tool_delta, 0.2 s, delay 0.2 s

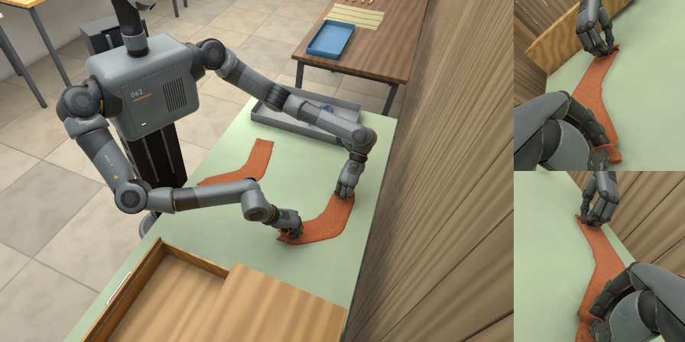R 107 973 597, 6 100 1, 98 -7 17, 0, tips 18 43 120, 25 59 123, 6 61 123, -14 59 121. L 317 973 762, -3 100 -4, 44 5 90, 1, tips 18 -42 120, 25 -58 123, 6 -61 123, -14 -59 121. Base. Camera 988, 0 75 66, 100 0 0

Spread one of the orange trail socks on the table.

R500498484500500500499t500506498i499494498m500498499r500498500 L504497484500500499499t501494499i500505499m500503499r500503500 B500500500
